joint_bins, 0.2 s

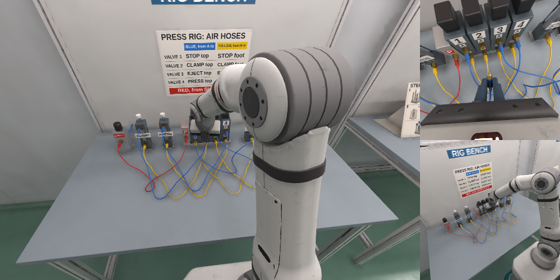R joints -14 14 113 -19 32 38, 590 96 950, 41 -7 -91, -17 -99 0, 12. Torso joints 390. Base. Head -6 40. Camera 8 141 1431, 76 -8 -64, -10 -99 0

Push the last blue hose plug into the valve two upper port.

136 144 116 149 119 83 0 128 128 128 128 128 128
